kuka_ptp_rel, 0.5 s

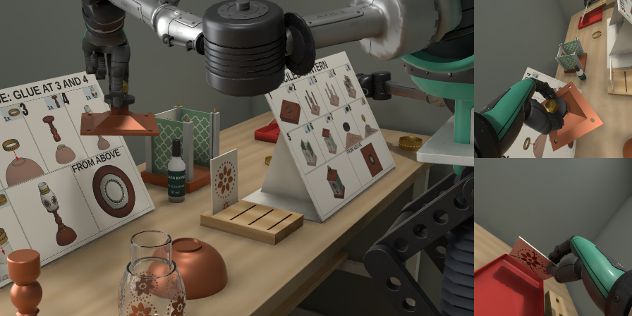R joints 9 32 28 64 110 -38 -90, 546 -571 101, 72 0 -69, 69 4 72, 0, tips 16 40 124, 23 53 124, 8 51 125, -10 43 56, -22 42 51. L joints 75 56 -62 88 96 -68 -29, 558 231 259, 0 0 -100, -58 82 0, 43, tips 15 -16 125, 23 -75 126, 6 -74 124, -10 -43 56, -22 -42 51. Torso joints 289. Camera -162 1192 525, 43 -85 -30, -89 -46 2

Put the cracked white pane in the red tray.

R: PTP_REL {A1 2.49, A2 -1.72, A3 0.83, A4 -4.99, A5 0.89, A6 -2.29, A7 -5.83}
L: GRIP(28.6)
